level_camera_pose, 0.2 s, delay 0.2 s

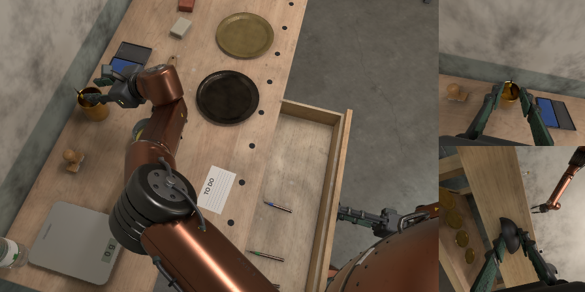R 391 1065 263, -96 0 28, 0 -100 0, 32. L -320 806 531, -77 57 30, 37 0 93, 41. Camera 1113, 2 91 41, 100 -2 0
R598766316404500528500400500032 L420701383423557530537500593041

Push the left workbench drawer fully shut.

R598766316404500528500400500000 L430686379423557529536501593060
